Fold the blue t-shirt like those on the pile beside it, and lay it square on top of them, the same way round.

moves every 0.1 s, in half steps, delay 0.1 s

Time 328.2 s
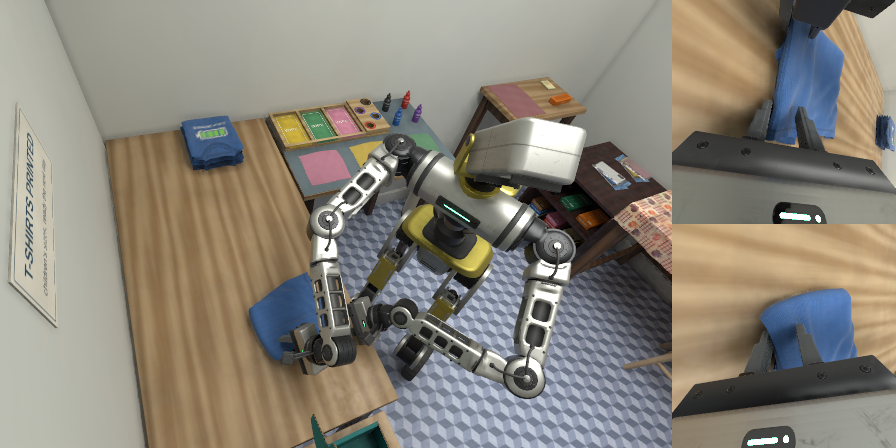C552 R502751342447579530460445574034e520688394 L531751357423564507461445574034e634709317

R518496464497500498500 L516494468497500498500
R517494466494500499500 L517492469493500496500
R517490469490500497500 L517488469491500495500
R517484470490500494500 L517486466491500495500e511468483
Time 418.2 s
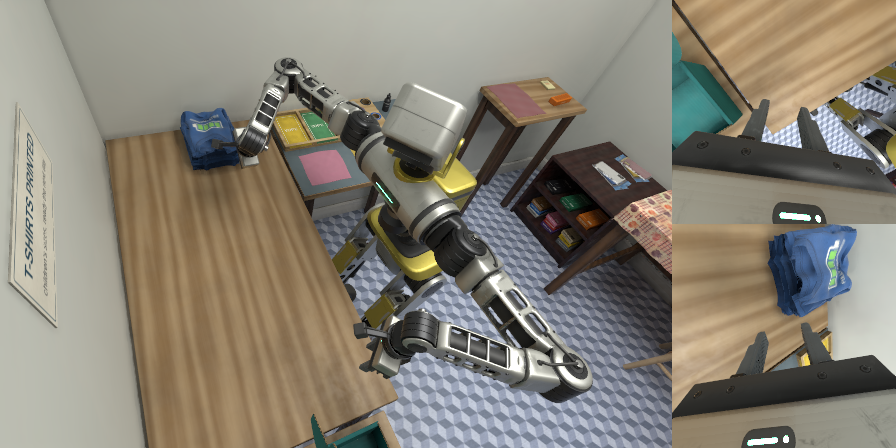C552 R454719484473577558468436570047e486668520 L548717326476597510536500593040e631674308

R520508472504500500500e477488471
R512506482e486492481
R504502493
hold
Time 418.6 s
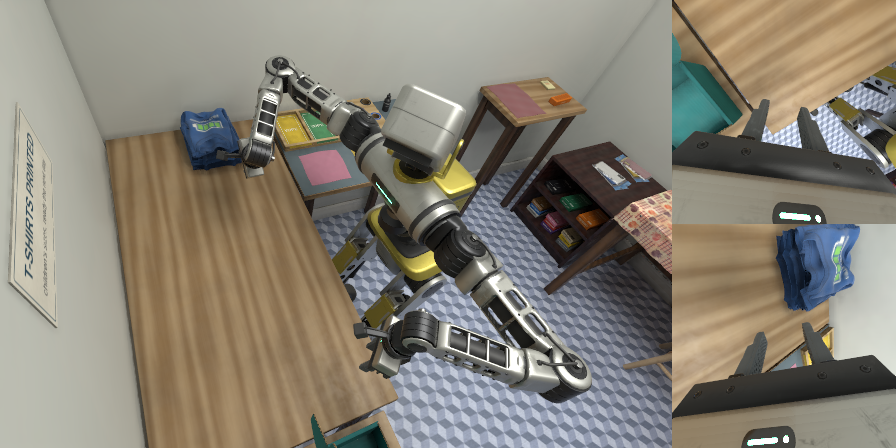C552 R458721477472574561469433567050e481665514 L548717326476597509536500593040e631674308

hold
R493498508499494497504
R489496517499490493500
R486494522499486493500
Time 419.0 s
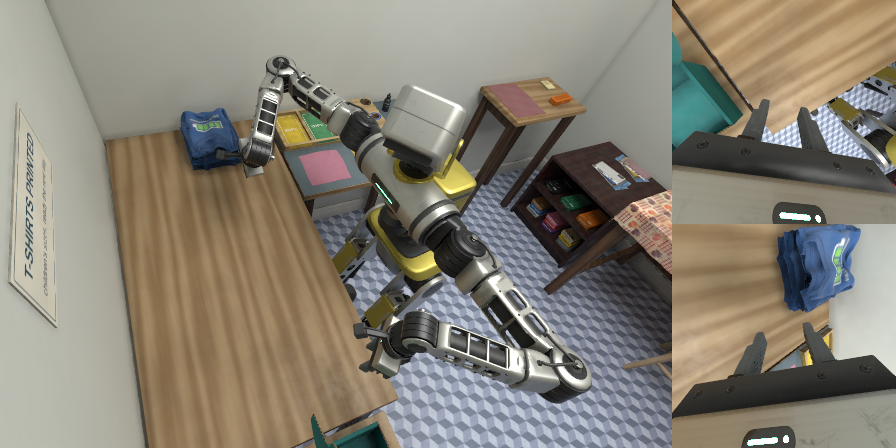C552 R457721478472575560466434567054e481665514 L548717326476597509536500593040e631674308

R483494523499484493500
R482494524500484491500
R478494527500482488500
R476492530500480488500
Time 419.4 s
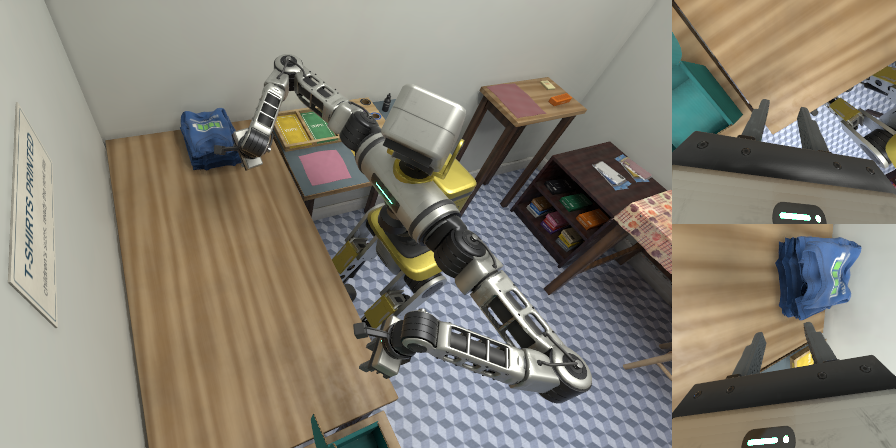C552 R454720483470577557454436562054e486667521 L548717326476597509536500593040e631674308

R475492532500480488504
R474492534500478488500
R473494536499476486503
R473494536499476486500
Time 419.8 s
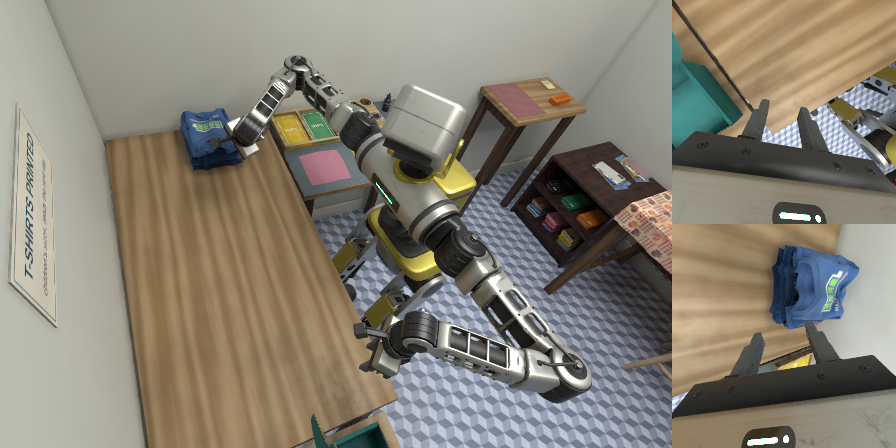C552 R448718490469580551439442554062e493670527 L548717326476597509536500593040e631674308

R472494537499474486500
R473492540499474486500
R472492542500474484505
R470494543500472484500
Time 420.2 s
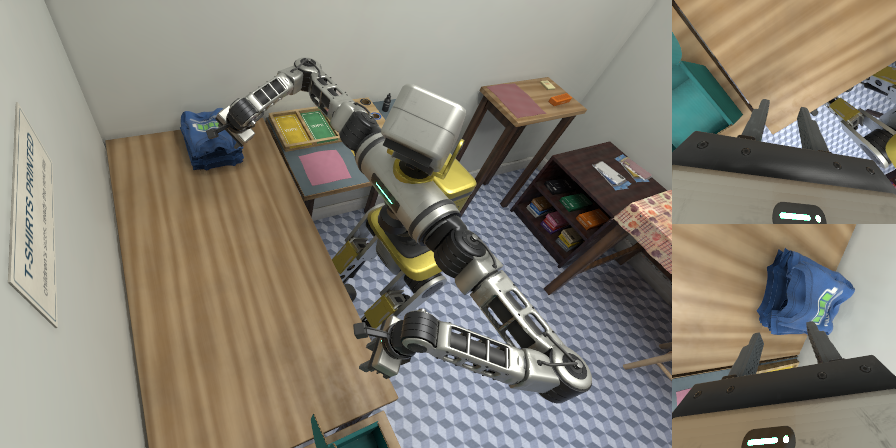C552 R442717499470584545424450541067e500674532 L548717326476597509536500593040e631674308

R466498541500472484500
R470498543500472484500
R471498544500472484505
R471502544500472484500
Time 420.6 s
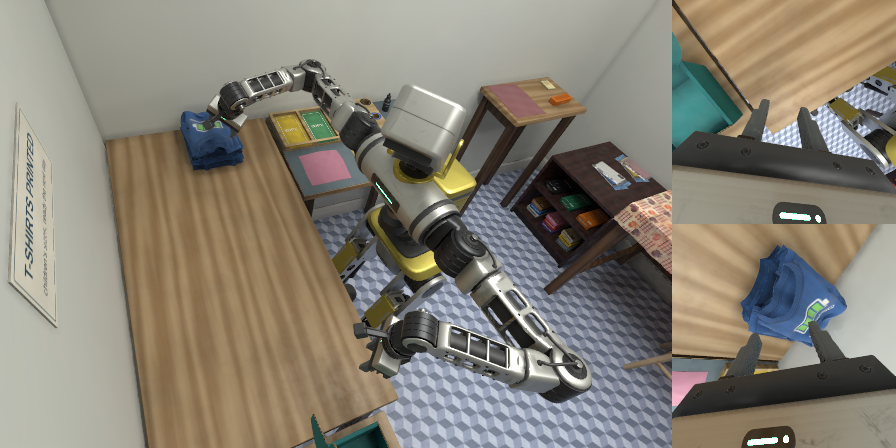C552 R436716507471588539412460526067e504676535 L548717326476597509536500593040e631674308

R470504543500472484503
R472504542500472484500
R473502540499472486500
R473502540499472486500
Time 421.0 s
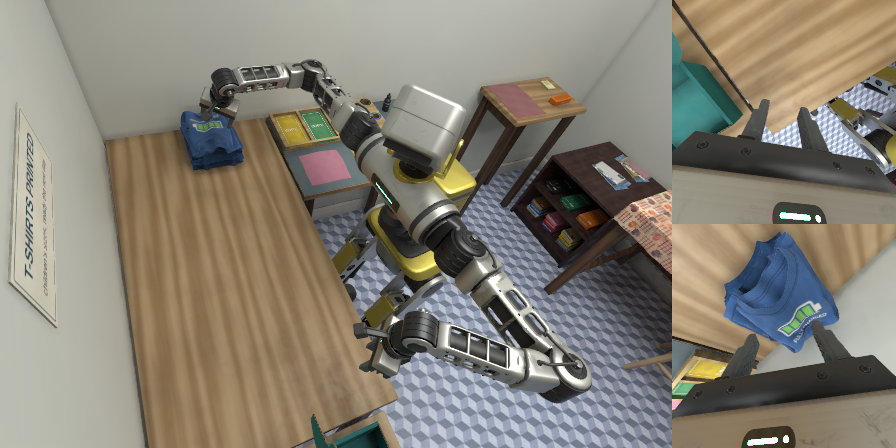C552 R429717517476592532404473505075e505676535 L548717326476597509536500593040e631674308

R471502539499474486504
R471506539499476486500
R474506538501476487500
R478506536501478487500
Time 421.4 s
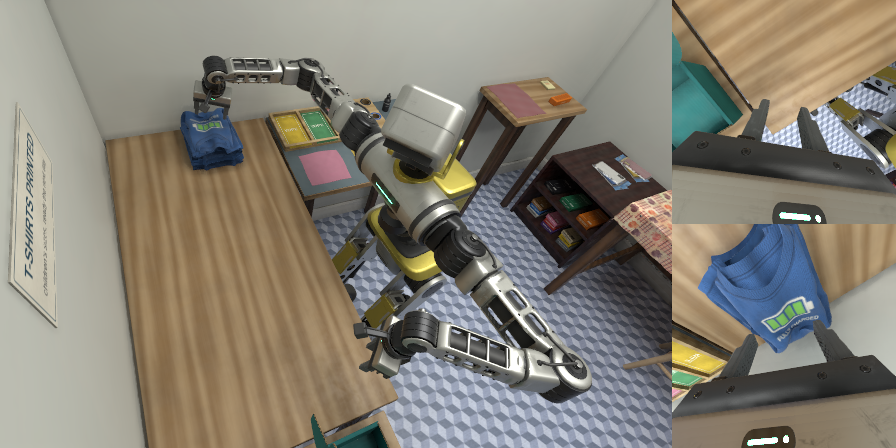C552 R423718526480594527402483487079e502674534 L548717326476597509536500593040e631674308

R480504532500478488504
R480504532500480488500
R481506531500482488500
R483506527500482491500
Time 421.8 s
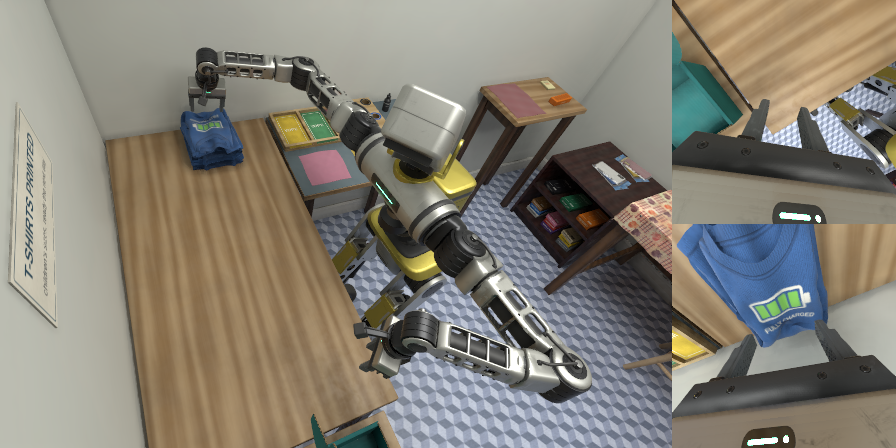C552 R419719532485596524404491473083e498672531 L548717326476597509536500593040e631674308

R484506525500484491503
R486506522500486491500e478484481
R487504520501488494500e482484483
R491500511499492497500
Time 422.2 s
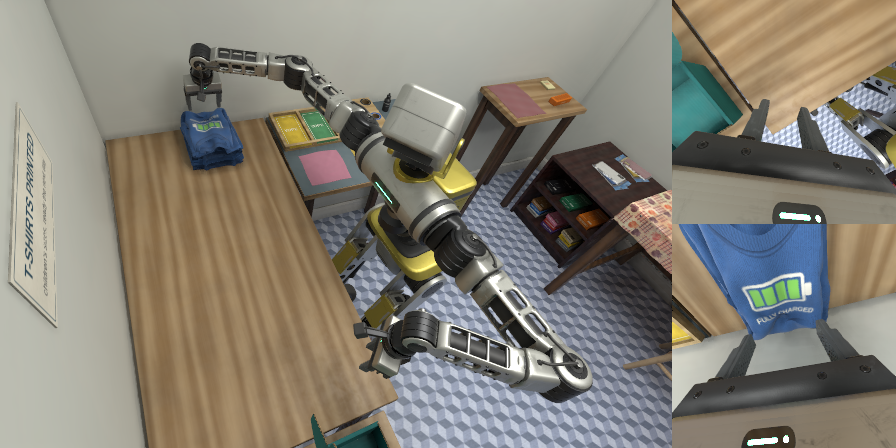C552 R415720538490597522408499460086e493670527 L548717326476597509536500593040e631674308

hold
R500500500
hold
R499502502
R496512507
R493522512
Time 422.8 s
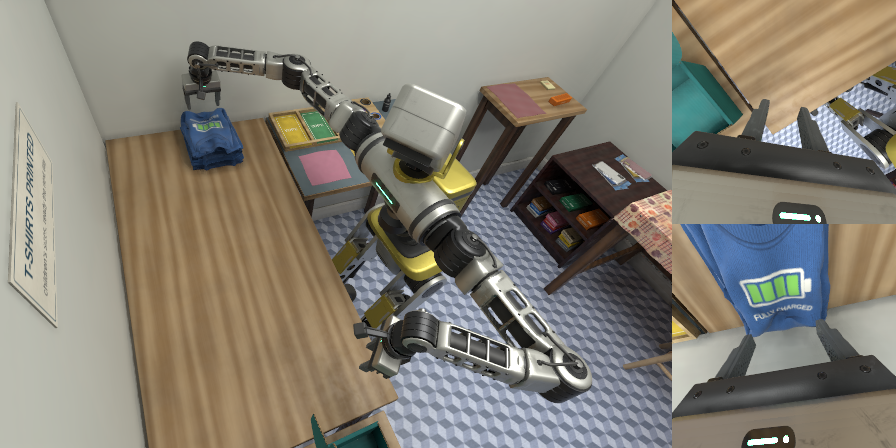C552 R414720539490597522409500458086e492669526 L548717326476597509536500593040e631674308

R491526516
R492524514
R494524510
R496522507
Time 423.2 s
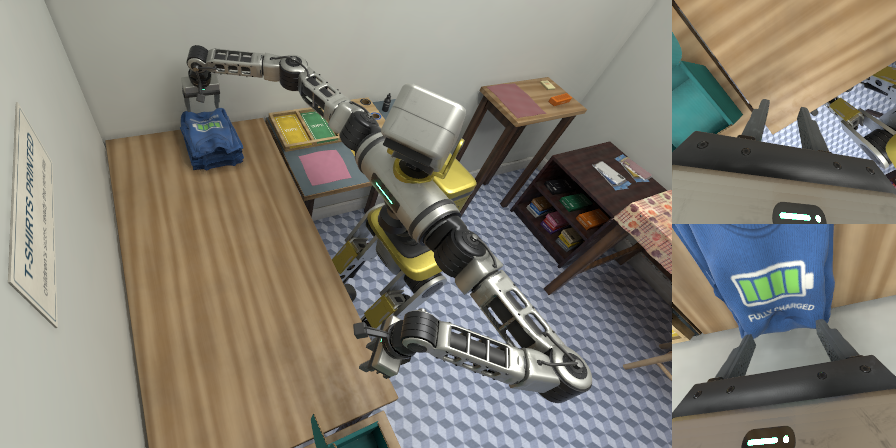C552 R412725542490597522409500458086e490669524 L548717326476597509536500593040e631674308

R498520503
R499520502
R499518502
R498518503
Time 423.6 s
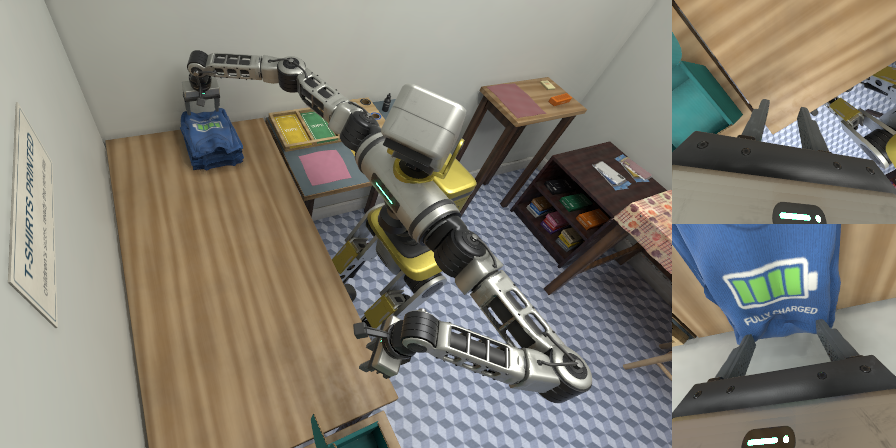C552 R412730543490597522409500458086e489670524 L548717326476597509536500593040e631674308

R499520502
R500520500
R500518500
R500516500
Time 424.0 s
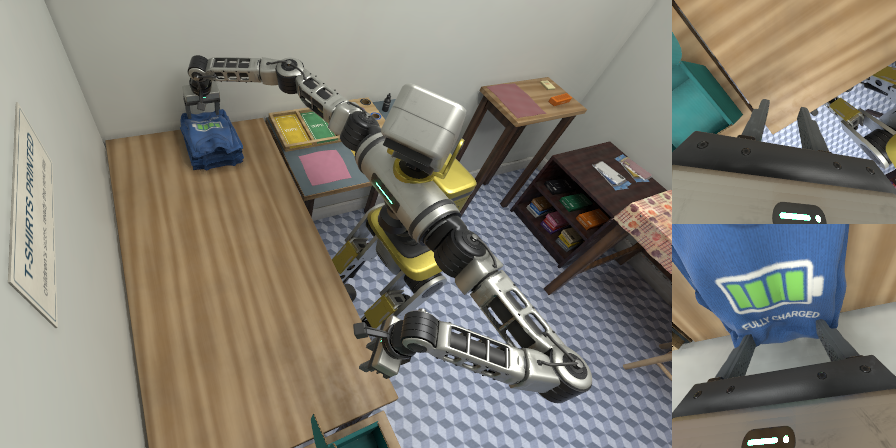C552 R412734543490597522409500458086e488671523 L548717326476597509536500593040e631674308

R500514500
R500514500
R499514502
R499514502500500500505
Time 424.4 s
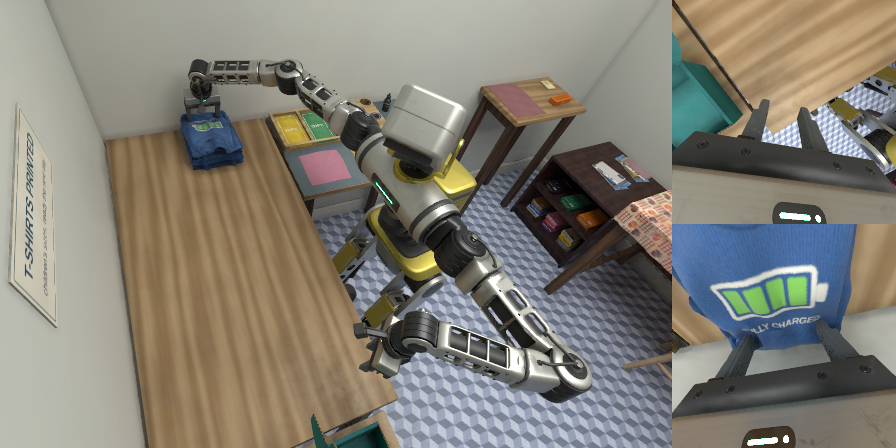C552 R412737543490597522409500458086e488672523 L548717326476597509536500593040e631674308

hold
R502506501500500500505
R503506502
R503506504500500500506
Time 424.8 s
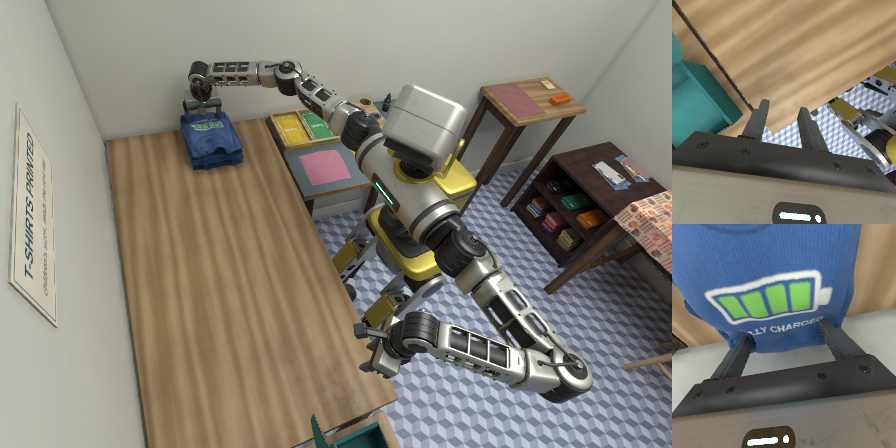C552 R411739543490597522409500458095e487672522 L548717326476597509536500593040e631674308

R503506504
R503506502500500500505
R505506503
R505508503
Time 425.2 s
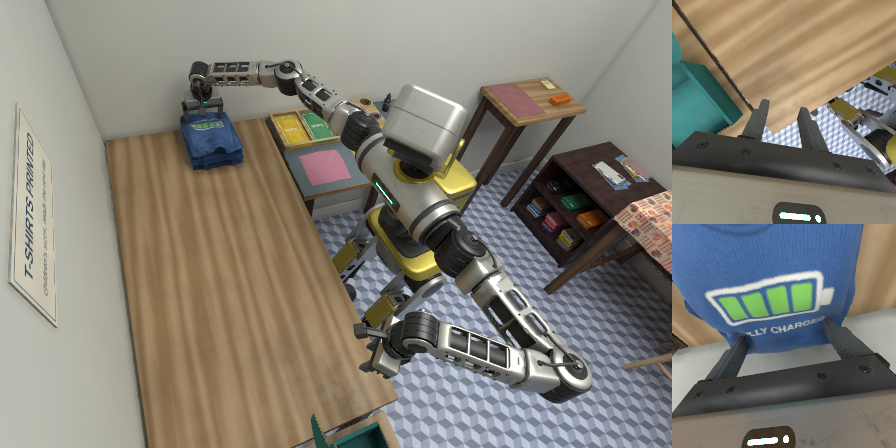C552 R412739544490597522409500458104e488672522 L548717326476597510536500593040e631674308

hold
R503506504
R503498502
R504486500
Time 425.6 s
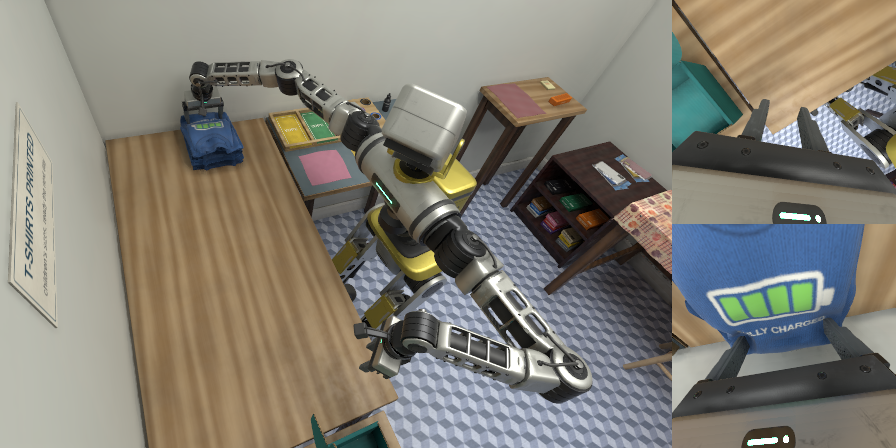C552 R412739544490597522409500458104e488672523 L548717326476597509536500593040e631674308

R503476499
R503468495
R501464494
R501464494
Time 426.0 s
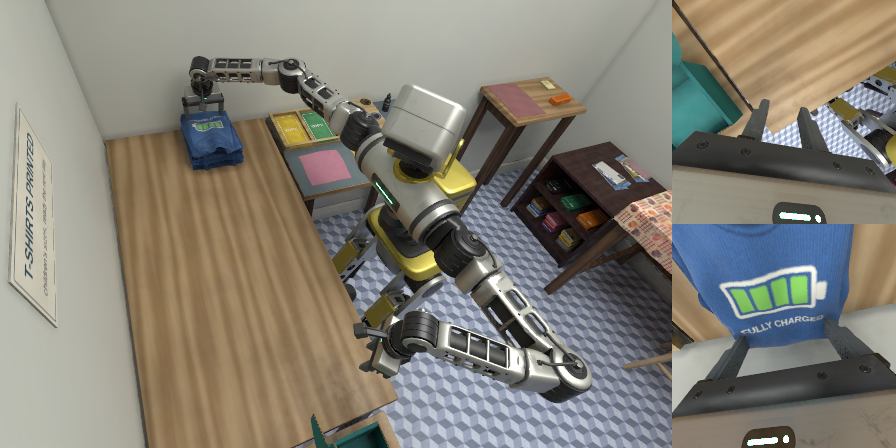C552 R413733543490597522409500458105e490671524 L548717326476597509536500593040e631674308

R502468497
R502474497500500500495
R504484489
R509492480500500500493
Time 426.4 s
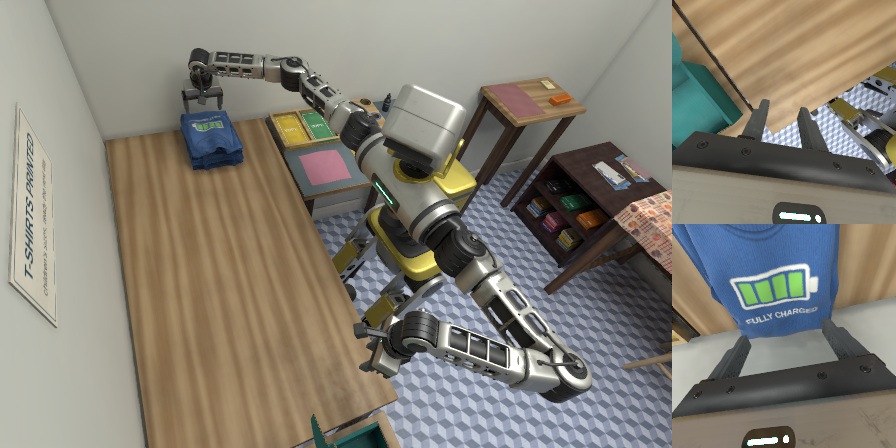C552 R413727542489597522409500458100e491670525 L548717326476597509536500593040e631674308

R511498472
R513498468500502500492
R513498464
R514496462500500500492
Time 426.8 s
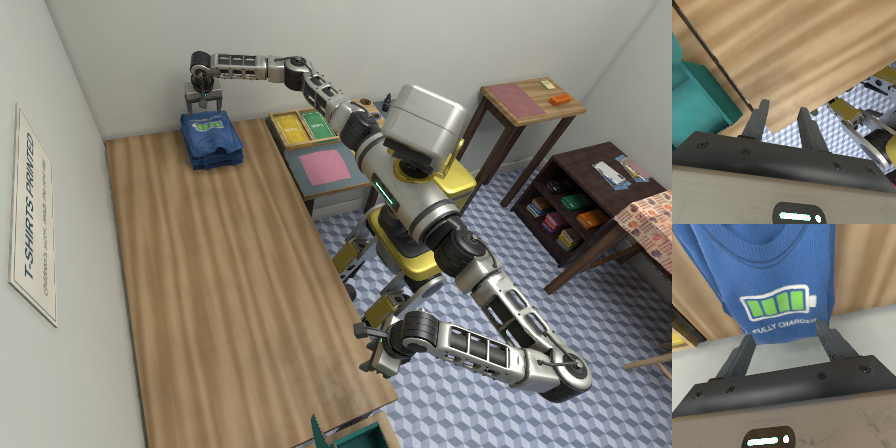C552 R415726537490597522409500459085e493671527 L548717326476597509536500593040e631674308

R514496462
R513498464500500500496
R512498470
R511498476
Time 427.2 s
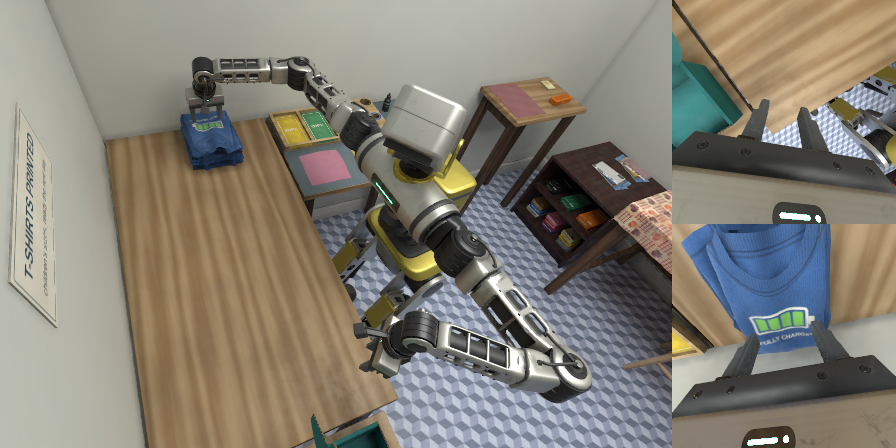C552 R418725529489597522409499459073e495671529 L548717326476597509536500593040e631674308

hold
R502500497
hold
hold
R504506489
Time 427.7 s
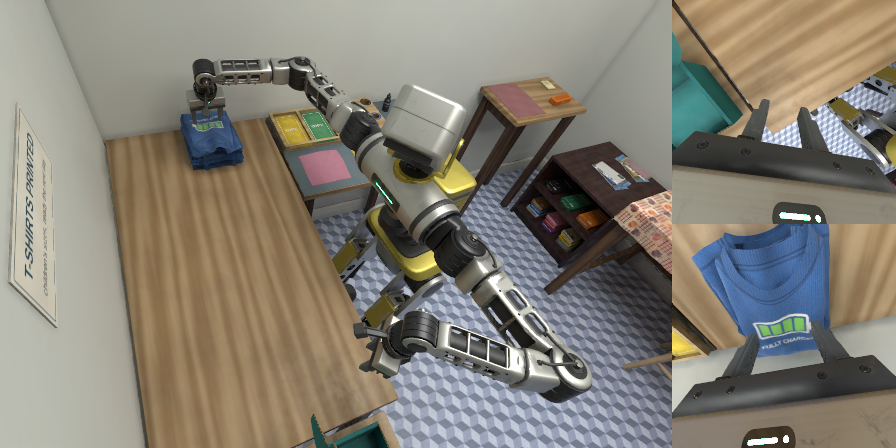C552 R420725525489597522409499459073e496672530 L548717326476597509536500593040e631674308

R508512477
R509516475
R508516477
R505516482
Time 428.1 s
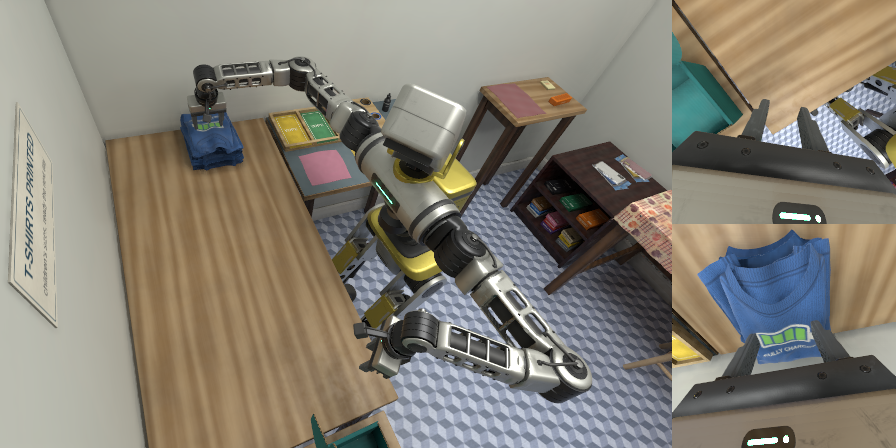C552 R421727521489597522409500459073e496672530 L548717326476597509536500593040e631674308

R505516487
R503516490
R502516497
R501516498
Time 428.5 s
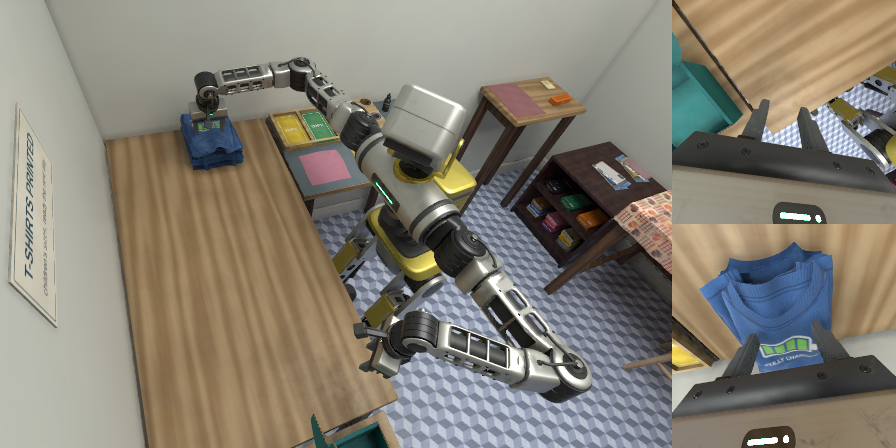C552 R422731519489597522409500459073e496672530 L548717326476597509536500593040e631674308

R502518497
R502518497
R499516497
R498516499
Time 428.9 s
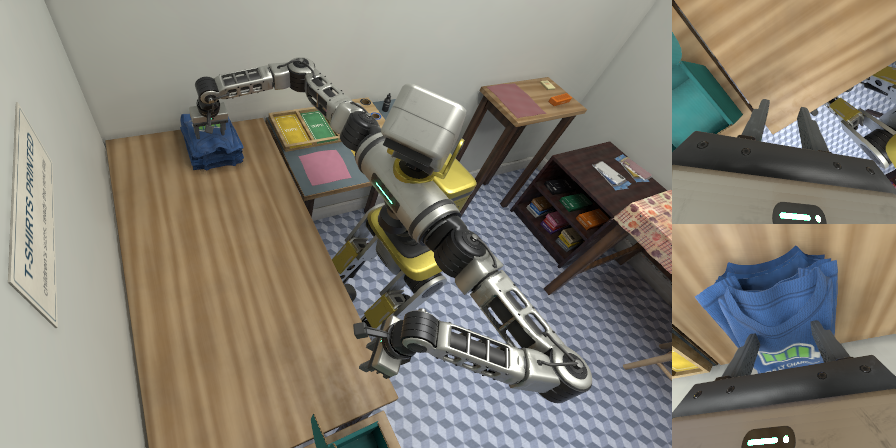C552 R423734518490597522409500459073e496673530 L548717326476597509536500593040e631674308

R500518500500500500497
R500518500500500500490
R501516498500500500507
R503510499
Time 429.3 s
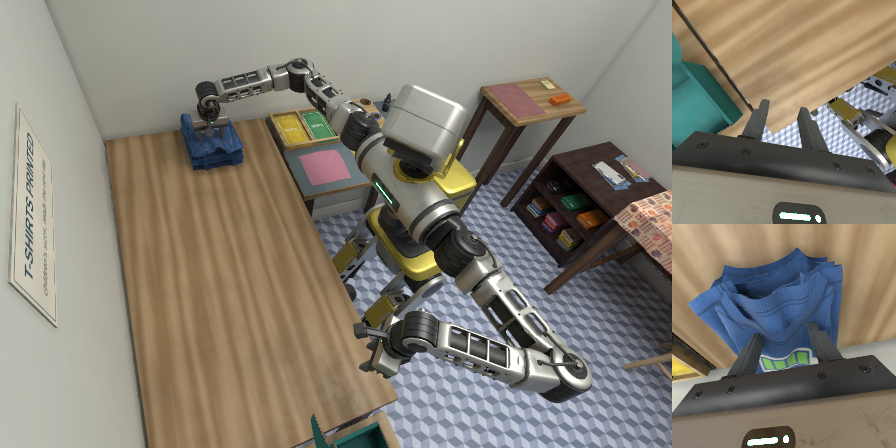C552 R422738518490597522409500459065e496673529 L548717326476597509536500593040e631674308

R503504502500500500505
R505502503
R503502502498500499505
R503502504
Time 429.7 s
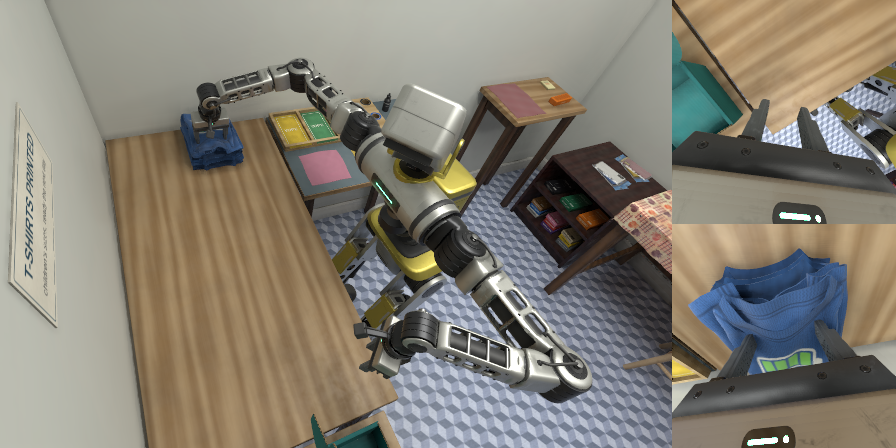C552 R423739518490597522409500459087e496673530 L548717326476597509536500593040e631674308

R503504504500500500506
R505504503
R505502503
hold
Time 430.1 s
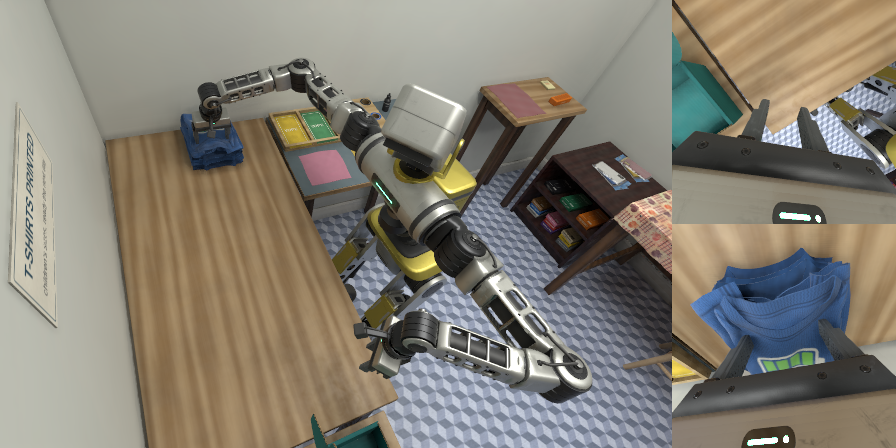C552 R424739518489597522409499459092e497673530 L548717326476597509536500593040e631674308

hold
hold
R501492503
R502480501
R502474501
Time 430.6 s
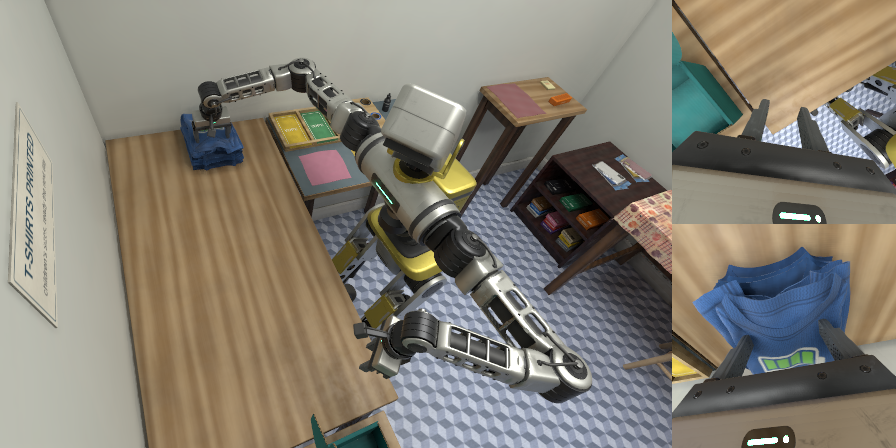C552 R424738519490597522409499459092e497673530 L548717326476597509536500593040e631674308

R503472499
R502472497
R501474494
R501474494
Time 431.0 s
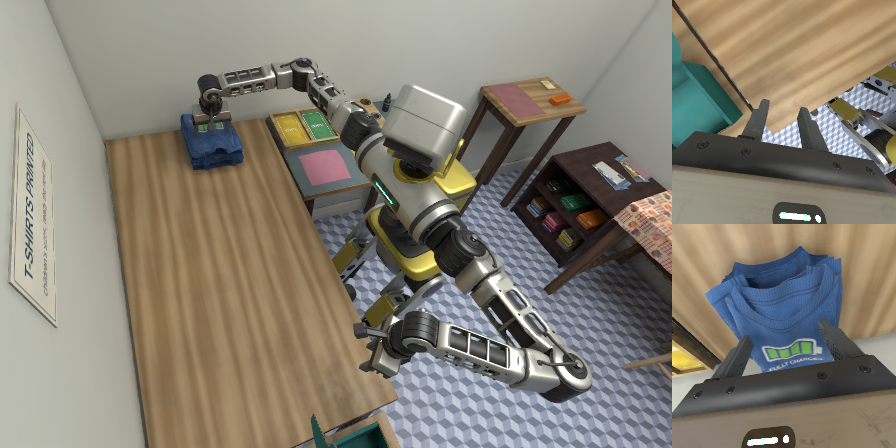C552 R425732518490597522409500459092e498673531 L548717326476597509536500593040e631674308

R501474494
R501474494
R502474492498500499504
R506474490
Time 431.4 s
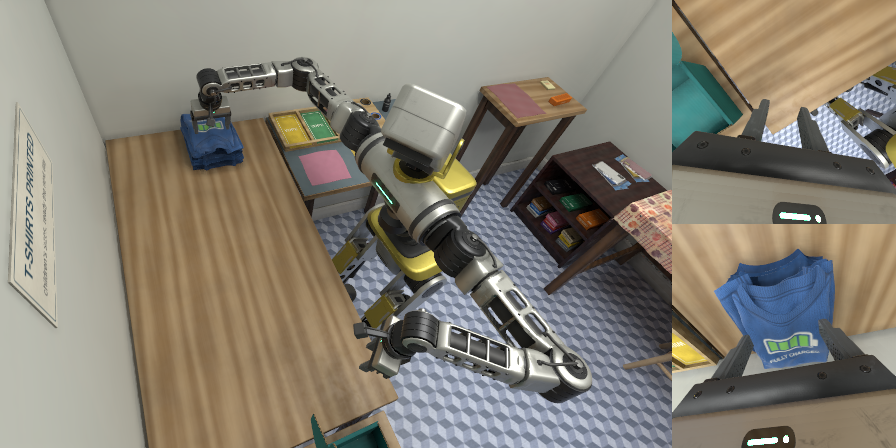C552 R425726517490597522409499459092e498673531 L548717326476597509536500593040e631674308

R510474487498498499500
R513476484497500498500
R514476483
R516476479497500498500
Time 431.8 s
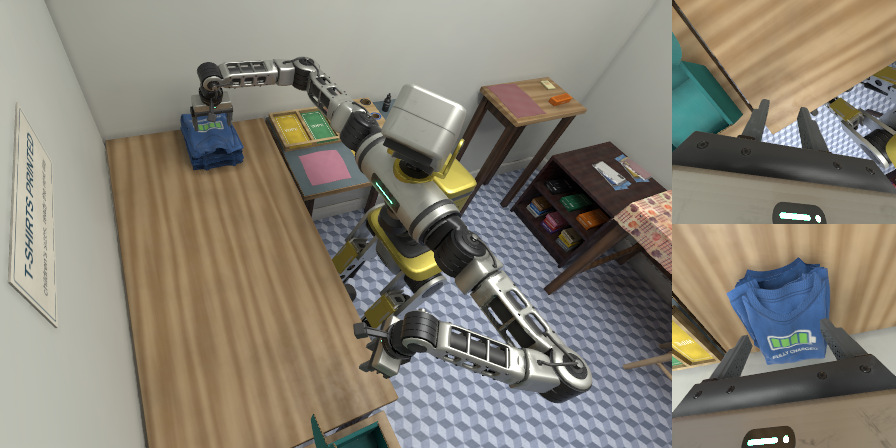C552 R427721514491598520409499459096e499673531 L548717326476597509536500593040e631674308

R517474477497500498505
R517476477497500498500
R520478477
R522478473497500498500
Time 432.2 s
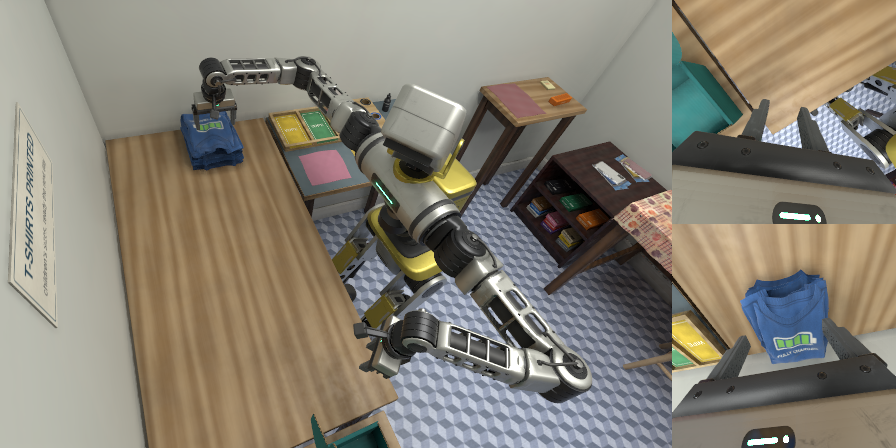C552 R431715509491598517409499458101e499672532 L548717326476597509536500593040e631674308

R521478475
R513486484
R505496496499500497503
hold
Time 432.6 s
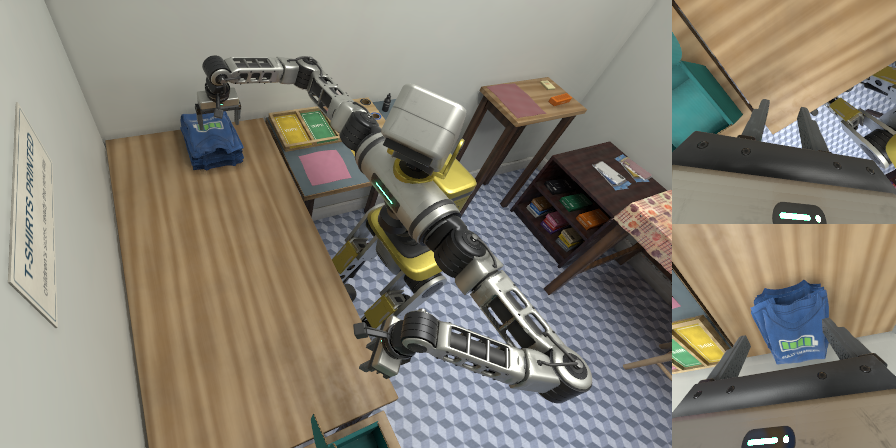C552 R435711505492598516409499459101e500672532 L548717326476597509536500593040e631674308

R500502500500500500496
R500500500
R500500500
hold
hold
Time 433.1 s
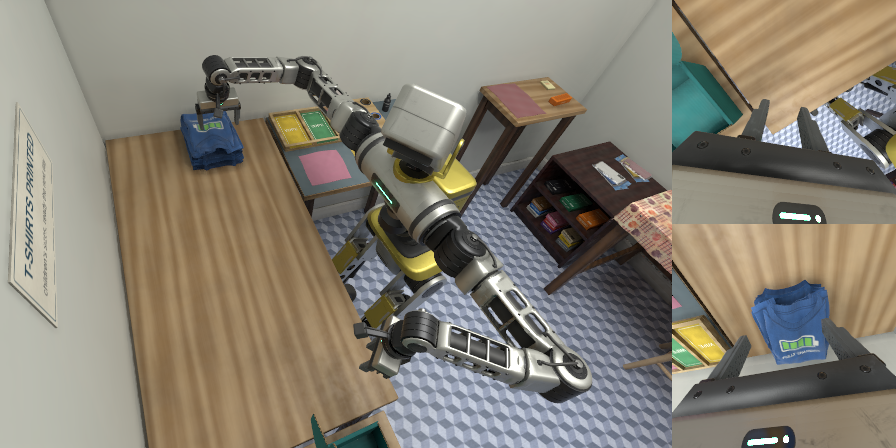C552 R435712505493598516409500459100e500672532 L548717326476597509536500593040e631674308

R510498487
R521498475502502501500
R530496466502504501500
R534496459502506501500
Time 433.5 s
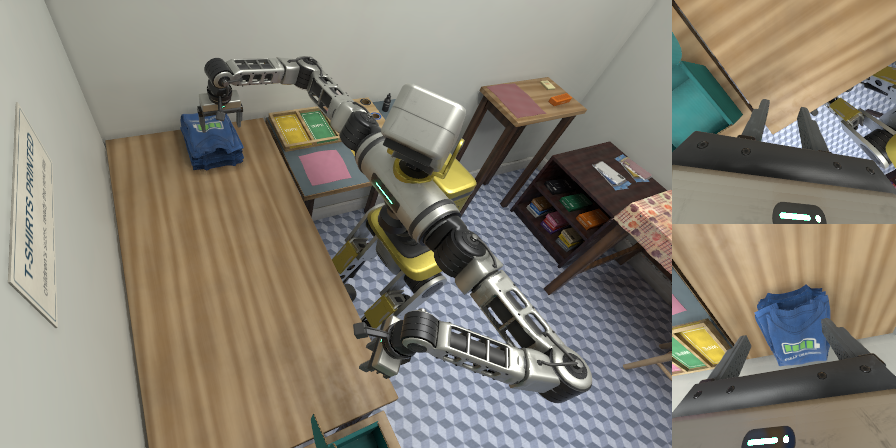C552 R437711501492598517409500459100e500672532 L548717326476597509536500593040e631674308

R540494453501506503500
R543494451501506503500
R547494448502506501500
R548494447503506502500
